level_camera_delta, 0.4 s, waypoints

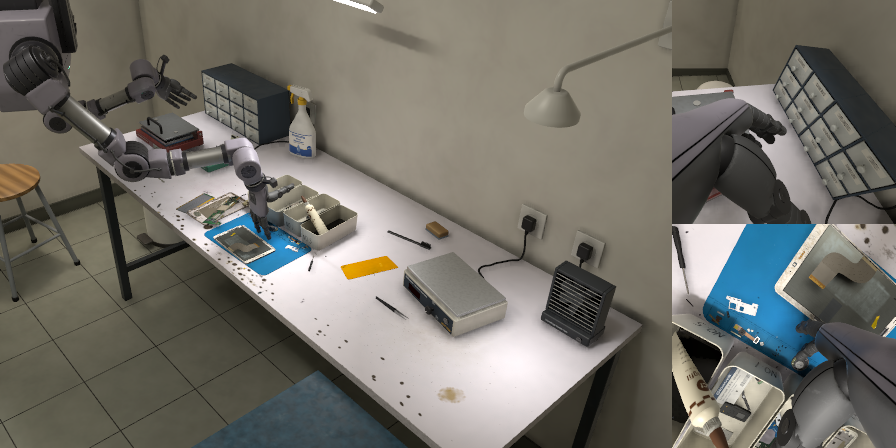R -141 1075 1743, 65 50 57, -41 86 -30, 96, tips 13 -30 115, 30 141 99, 5 118 123, -20 144 98, -44 122 85. L -508 933 2284, 83 55 12, 35 -34 -87, 96, tips 15 12 123, 26 -105 124, 5 -106 125, -16 -106 122, -40 -102 103. Base. Camera 1156, 1 54 84, 100 -2 0

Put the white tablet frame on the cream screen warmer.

R488496490501499498500t500499499i501504495m500500500r500501500l500501499 L500500500 B500500500
